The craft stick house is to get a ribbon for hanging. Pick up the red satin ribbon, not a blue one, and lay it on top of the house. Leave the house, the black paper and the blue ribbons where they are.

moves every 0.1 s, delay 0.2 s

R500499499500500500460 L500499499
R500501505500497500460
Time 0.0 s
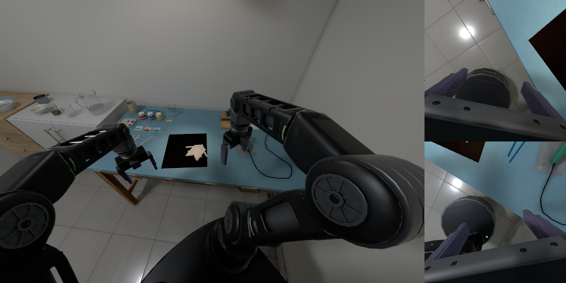C546 R523624350500600500579500561110e543538270 L416648342500600500579500561110e426551263

R501505516500493500460
R502509526500490500500
R502511534501489500460
R502513540501489500460
R501515543501489500460
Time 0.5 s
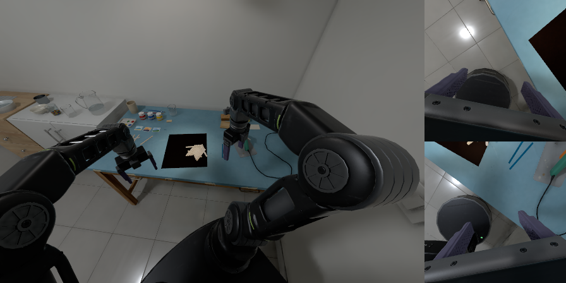C546 R524628361500600499570500571083e544538282 L416648342500600500579500561110e426551263

R501515544501490500460
R500513544501490500460
R499513545501489500462
R499514546502489500500
R500515546502489500500
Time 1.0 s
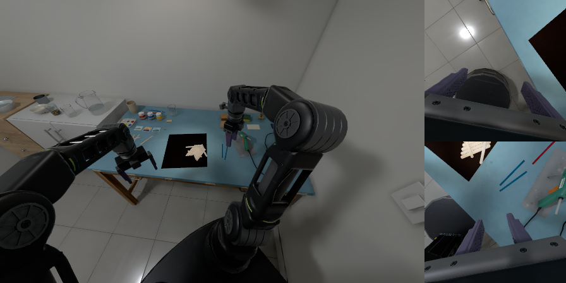C546 R524636386500600499554501584038e542543308 L416648342500600500579500561110e426551263

R501514545501489500500
R501515544501490500500
R501516544502490500500
R501518543502489500500
R501521541501489500500
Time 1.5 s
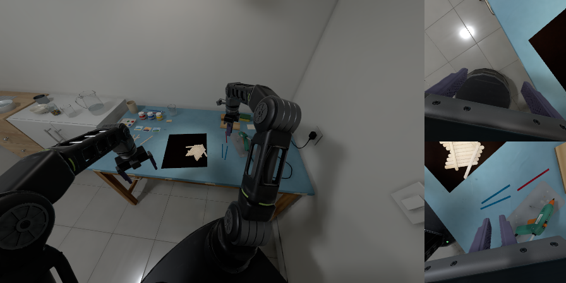C546 R525645412500600499535501594018e539556331 L416648342500600500579500561110e426551263

R500526539501490500500
R500531536502490500500
R500531530502489500500
R500528523501489500500
R500523517501489500500
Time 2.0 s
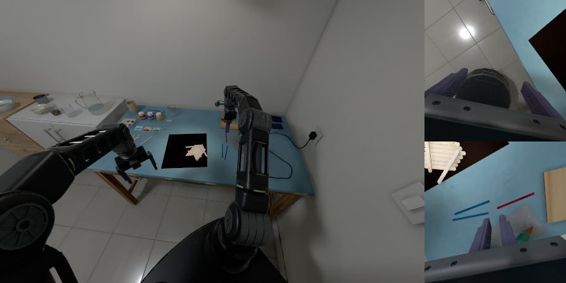C546 R525661432500600499515501599018e534579349 L416648342500600500579500561110e426551262

R500517511502489500500
R500510506502492500500
hold
hold
hold
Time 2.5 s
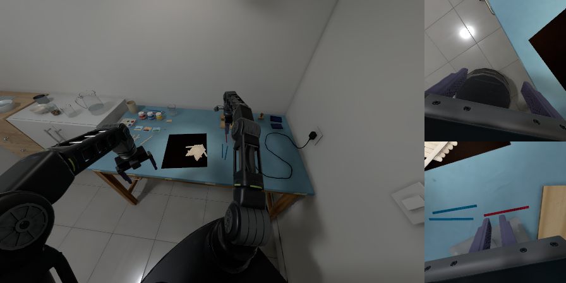C546 R525669438500600500499500600018e531591354 L416648341500600500579500561110e426551262

hold
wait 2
R500497498
R500497497
hold
hold
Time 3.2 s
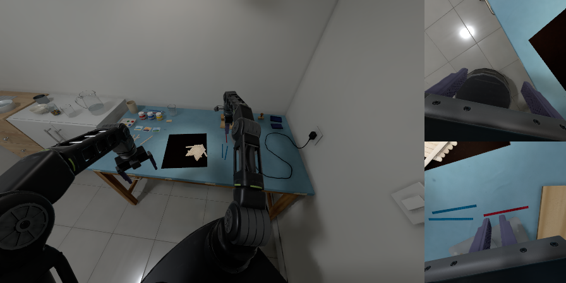C546 R525669438500600500500500600018e532590354 L416648342500600500579500561110e426551262

R500501499
R501509501
R503518503500501500500
R504526503
R503529501500501500500
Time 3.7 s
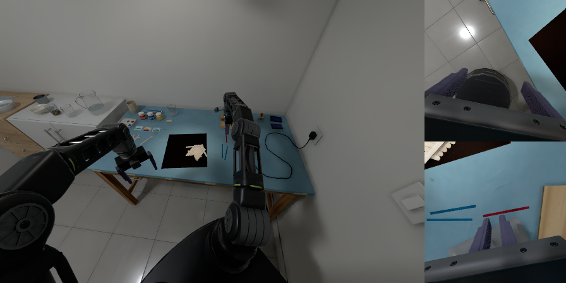C546 R526673439500600500500500600018e531594355 L416648342500600500579500561110e426551263

R502525500
R501520500501501500500
R500514499
R500509498500500500482
R500506499
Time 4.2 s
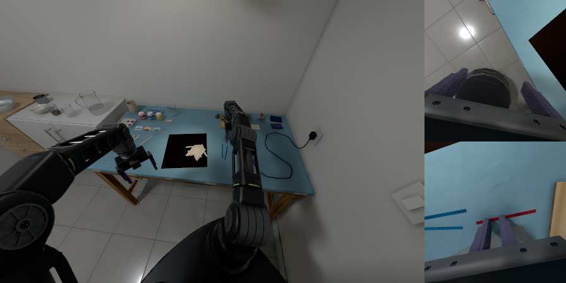C546 R527687440499600500502500600018e531601356 L416648342500600500579500561110e426551262

R500504499
hold
hold
hold
hold
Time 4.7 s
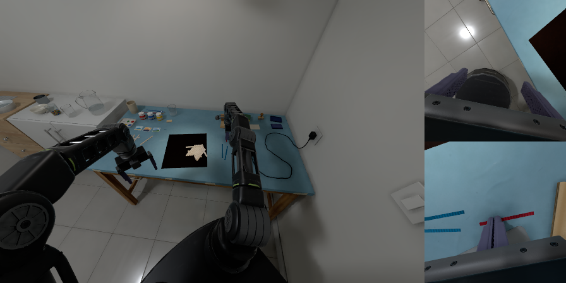C546 R527688440499600500502500600001e530603357 L416648342500600500579500561110e426551263

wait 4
R499499497
R499493497
R499484499
R499476499
R498470497
R497466495
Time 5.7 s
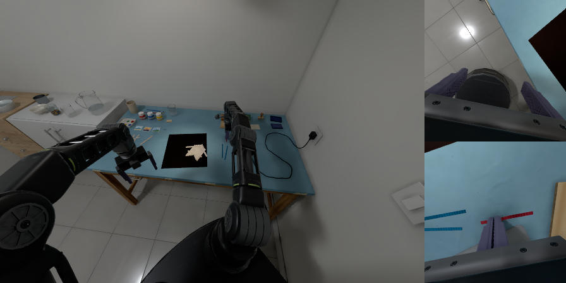C546 R527683440499600500502500600001e530600356 L416648342500600500579500561110e426551262

R497467495
R496470495
R496475495
R497481496
R499490497
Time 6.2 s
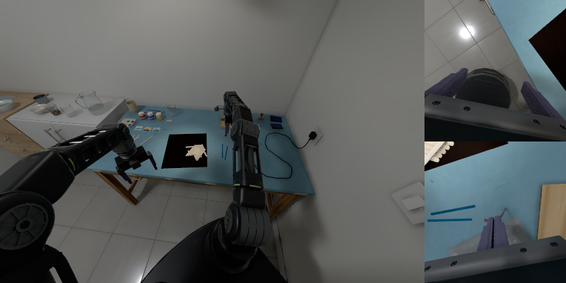C546 R525668439499600500502500600001e531591354 L416648342500600500579500561110e426551262

hold
R500499498
hold
hold
hold
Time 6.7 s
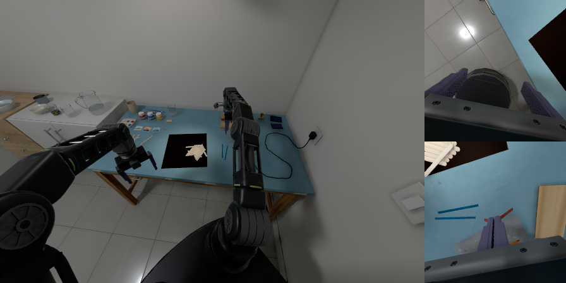C546 R524663438499600500502500600001e530589354 L416648342500600500579500561110e426551262

hold
hold
hold
hold
hold
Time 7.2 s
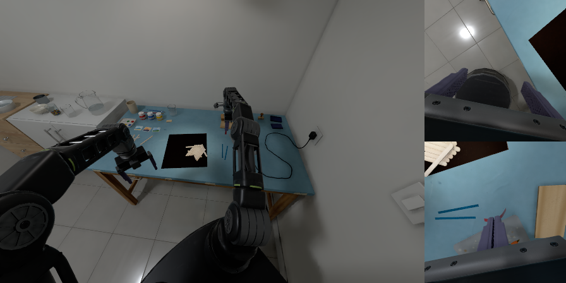C546 R524663438499600500502500600001e530589354 L416648342500600500579500561110e426551262

hold
hold
hold
hold
hold
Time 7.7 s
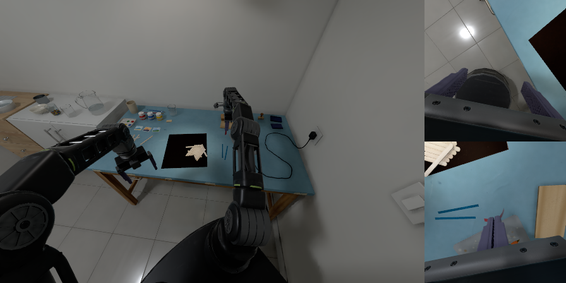C546 R524663438499600500502500600001e530589354 L416648342500600500579500561110e426551262

hold
hold
hold
R490499492
R480499485
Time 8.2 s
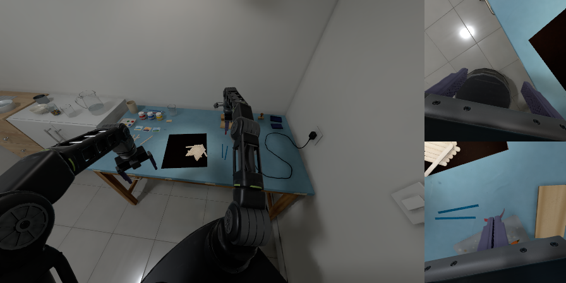C546 R524663438499600500502500600001e530589354 L416648342500600500579500561110e426551262

R472497482501499499500
R465497480e497480492
R459497479500499500500e494485493
R456497479e488487494
R452497480500499501500
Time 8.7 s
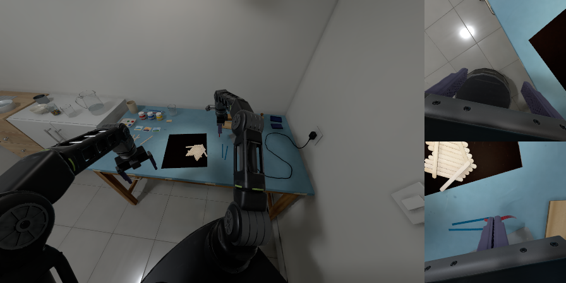C546 R508663429500600501500499600001e529577349 L416648342500600500579500561110e426551263

R451498481
R451502480499499500500
R454507479
R464519475500499500500
R477530472
